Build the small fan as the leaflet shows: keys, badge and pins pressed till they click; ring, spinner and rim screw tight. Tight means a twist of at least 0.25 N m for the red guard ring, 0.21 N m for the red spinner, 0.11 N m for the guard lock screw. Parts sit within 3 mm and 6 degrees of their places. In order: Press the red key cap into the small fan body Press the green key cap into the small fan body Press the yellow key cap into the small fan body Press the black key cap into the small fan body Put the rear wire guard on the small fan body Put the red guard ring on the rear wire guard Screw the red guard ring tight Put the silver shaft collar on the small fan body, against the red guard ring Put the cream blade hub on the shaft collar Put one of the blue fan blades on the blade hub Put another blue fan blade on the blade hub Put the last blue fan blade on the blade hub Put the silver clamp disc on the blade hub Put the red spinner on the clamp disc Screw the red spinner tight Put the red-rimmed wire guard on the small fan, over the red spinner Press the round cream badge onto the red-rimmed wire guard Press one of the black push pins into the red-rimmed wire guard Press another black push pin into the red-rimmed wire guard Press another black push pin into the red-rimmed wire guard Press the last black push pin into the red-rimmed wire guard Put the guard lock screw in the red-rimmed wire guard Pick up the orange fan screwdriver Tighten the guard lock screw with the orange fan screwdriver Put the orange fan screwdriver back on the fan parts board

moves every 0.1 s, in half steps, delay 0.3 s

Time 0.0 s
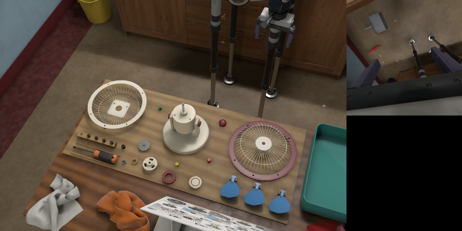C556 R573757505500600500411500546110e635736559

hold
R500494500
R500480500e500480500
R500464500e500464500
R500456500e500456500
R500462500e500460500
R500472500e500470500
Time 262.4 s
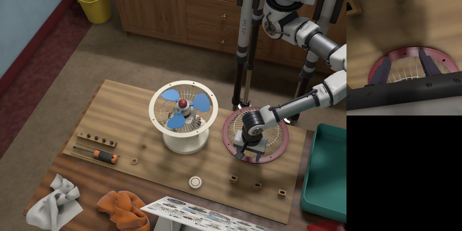C556 R544811412500600500407500537060e626726439

R500420496e504454512
R501410498e503450516
R500408500e505458517
R500412500e503460516
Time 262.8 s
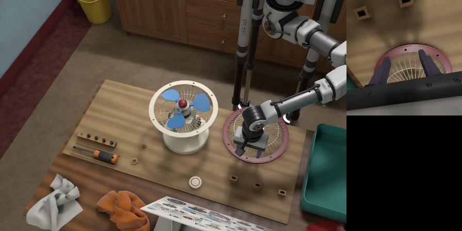C556 R543799410500600500407500537060e626719440

R498434499
R498460499e501496503
R500482500e503510499
hold
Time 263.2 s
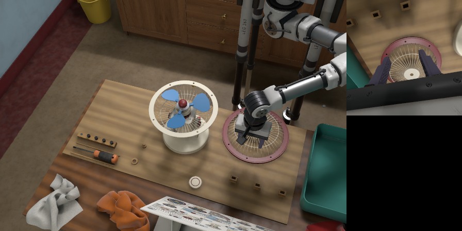C556 R543781410500600500407500537060e627711443

R500500500
hold
hold
B498497502
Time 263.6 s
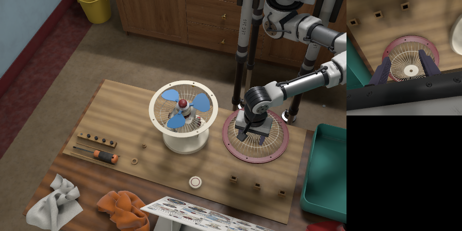C556 R543779410500600500407500537060e627712443

B494492505
B490486510
B486480513
B482475517
B479470520
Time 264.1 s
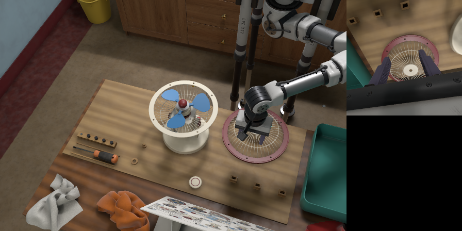C556 R543779413500600500406500535060e627712447

B476466523
B474463525
B472460527
B470458528
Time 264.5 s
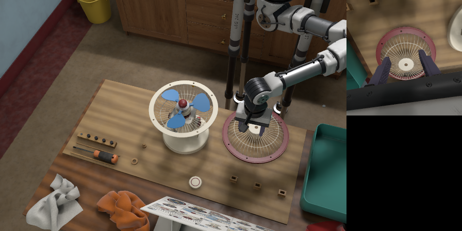C556 R544779422500600500405500530060e626712461

B470457529
B470457530
B470457530
B470458528
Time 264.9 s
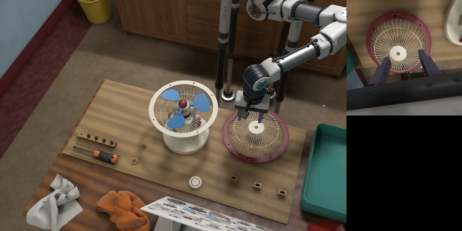C556 R545779436500600500402500522060e622712481

B472460526
B474463525
B477467523
B480471520
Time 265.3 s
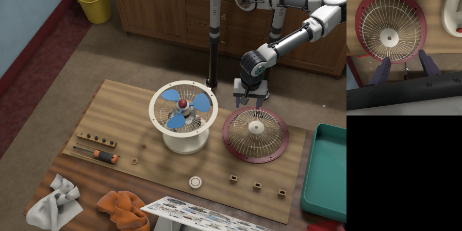C556 R544779450500600500401500514060e618712501

B483476516
B486481513
B490486510
B494492506
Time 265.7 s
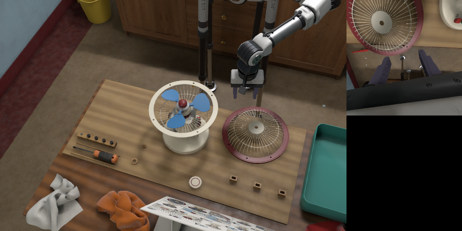C556 R543779459500600500400500507060e613712515

hold
B499500500
B499499500
B498497501
